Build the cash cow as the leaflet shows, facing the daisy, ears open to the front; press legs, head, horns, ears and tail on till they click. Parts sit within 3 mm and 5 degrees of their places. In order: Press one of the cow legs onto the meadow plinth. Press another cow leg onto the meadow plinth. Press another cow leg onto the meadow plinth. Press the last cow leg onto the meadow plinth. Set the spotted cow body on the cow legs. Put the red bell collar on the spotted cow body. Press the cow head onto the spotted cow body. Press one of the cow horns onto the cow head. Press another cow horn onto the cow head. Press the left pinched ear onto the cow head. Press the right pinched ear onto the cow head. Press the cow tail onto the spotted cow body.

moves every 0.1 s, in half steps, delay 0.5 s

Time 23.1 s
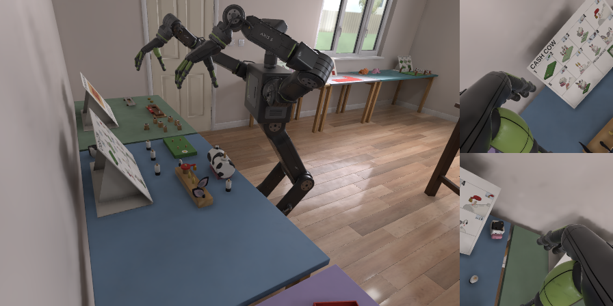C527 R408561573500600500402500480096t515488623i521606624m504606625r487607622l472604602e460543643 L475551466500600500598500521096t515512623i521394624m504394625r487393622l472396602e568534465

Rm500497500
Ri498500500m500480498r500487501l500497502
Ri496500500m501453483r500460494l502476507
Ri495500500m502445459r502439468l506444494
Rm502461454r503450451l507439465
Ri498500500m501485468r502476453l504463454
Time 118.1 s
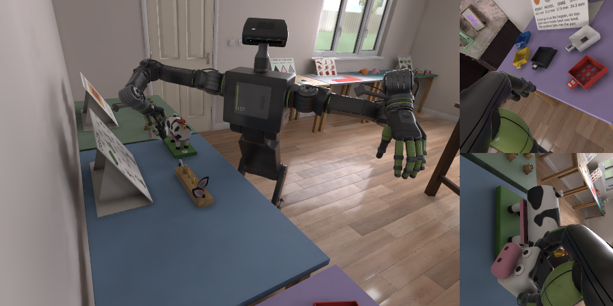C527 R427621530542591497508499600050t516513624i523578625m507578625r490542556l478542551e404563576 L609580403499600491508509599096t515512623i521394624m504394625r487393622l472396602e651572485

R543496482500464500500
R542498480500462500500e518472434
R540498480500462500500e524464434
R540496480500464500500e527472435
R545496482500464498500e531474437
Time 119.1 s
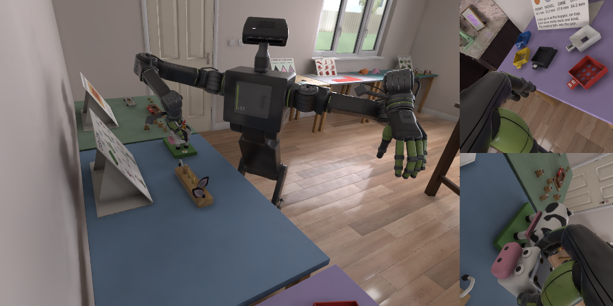C527 R451620519534591526440499580050t516513624i523578625m507578625r490542556l478542551e412551543 L609580403499600492508508599096t515512623i521394624m504394625r487393622l472396602e651571485

R525488470500462500500e550470455
R525486470498462500500e551470461
R525484468498464500500e551468467
R521484466498464500500e548474472
R517486466500462498500e548470480
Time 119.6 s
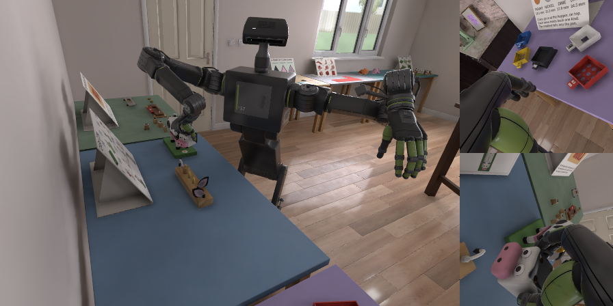C527 R461618512523590536416500554050t516513624i523578625m507578625r490542556l478542551e425542527 L609580403499600492508508599096t515512623i521394624m504394625r487393622l472396602e651571485

R513482467500462498500e545470484
R513480467498464500500e533482487
R513480467498462500500e527490488
R511480467500462500500
R511480467500464500500
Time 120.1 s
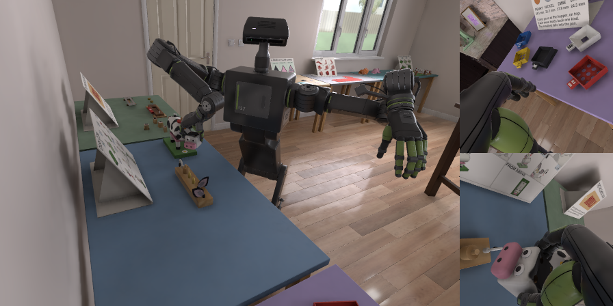C527 R467615503508590542402500521050t516513624i523578625m507578625r490542556l478542551e438534519 L609581403499600492508508599096t515512623i521394624m504394625r487393622l472396602e651571485

R513482467498464500500
R513482465498462500500t502538489i499481496m498480493r499501500
R511482465500462500500
R511482467500462500500
R511482467498462498500
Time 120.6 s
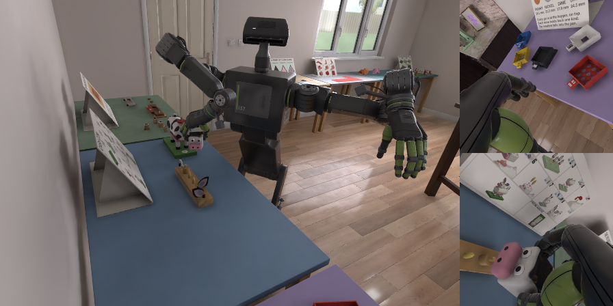C527 R471610492493590543401500485050t516513624i523578625m507578625r490542556l478542551e445530516 L609580403499600492508508599096t515512623i521394624m504394625r487393622l472396602e651571485

R511482469498464498500
R512482471500464500500
R511482469500462500500e508490503
R511482469498462500500
R511482469498462500500
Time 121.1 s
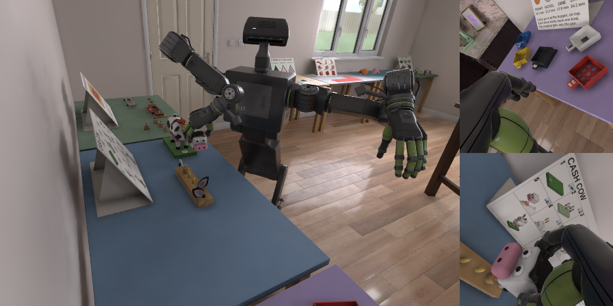C527 R474606482478590537413500450050t515513624i524578625m505578625r489543556l478542551e448529515 L609580403499600492508508599096t515512623i521394624m504394625r487393622l472396602e651571485

R512482471500462498500e486510501
R510482471500462498500
R508484473498464500500
R505488484498476500500
R502492496
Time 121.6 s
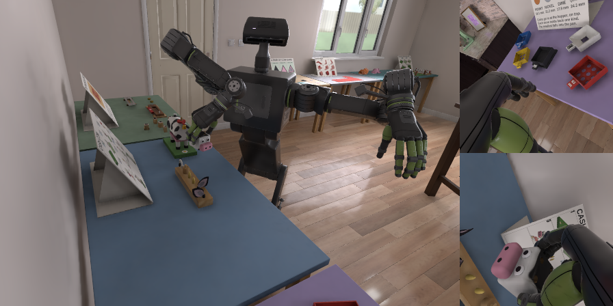C527 R477601472467590527436500423050t515513624i524578625m505578625r489543556l478542551e448527517 L609580403499600492508508599096t515512623i521394624m504394625r487393622l472396602e651571485

R500496502
hold
hold
Rt501538489m500480494
hold
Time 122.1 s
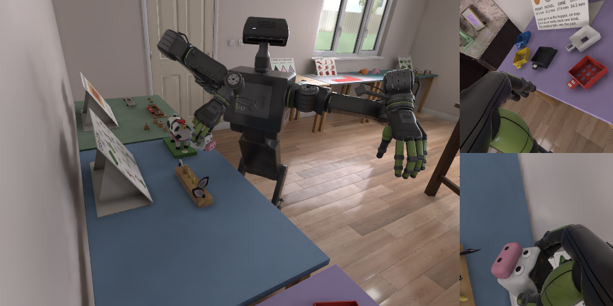C527 R478598464460590517461500408050t515513624i524578625m505578625r489543556l478542551e445528518 L609580403499600492508508599096t515512623i521394624m504394625r487393622l472396602e651571485

R497500506
hold
hold
hold
R503490490500484500500
R508486479500470500500
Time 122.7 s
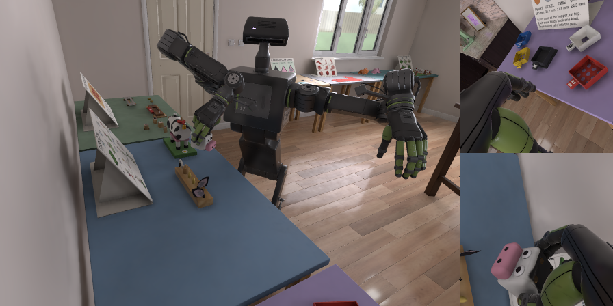C527 R478598464461590517461500408050t514513624i524578625m506578625r489543556l478542551e445528518 L609580403499600492508508599096t515512623i521394624m504394625r487393622l472396602e651571485

R505488486500478500500
hold
hold
hold
Rt504539490 B499500498
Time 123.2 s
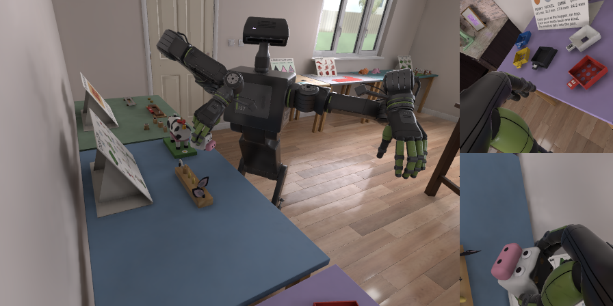C527 R479597462459590512471500404050t514513624i524578625m506578625r489543556l478542551e443528519 L609580403499600492508508599096t515512623i521394624m504394625r487393622l472396602e651571485

B497499490
B495499479
B492498468
B489497458
B486497449
B484497440
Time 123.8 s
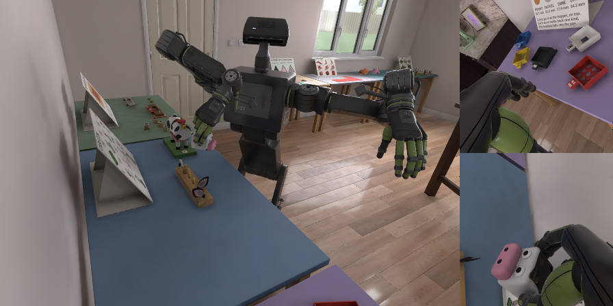C527 R479596461459590511474500403050t514513624i524578625m506578625r489543556l478542551e443528521 L608581402499600492509508599096t515512623i521394624m504394625r487393622l472396602e650571484

B483496434
B481496429
B480496425
B479496423
B479496422
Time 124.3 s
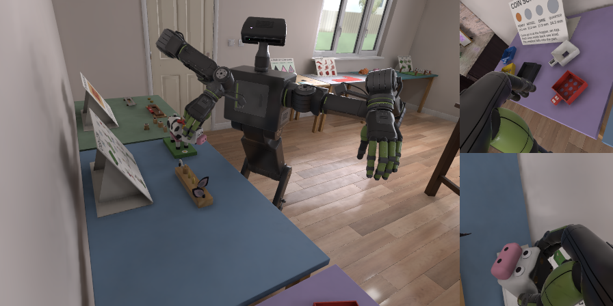C527 R466596477461590518459500409050t515513624i524578625m506578625r489543556l478542551e439528544 L585580399498600492524508597096t515512623i521394624m504394625r487393622l472396602e637571472

B480496423
B481496427
B482496431
B483496437
B485497443
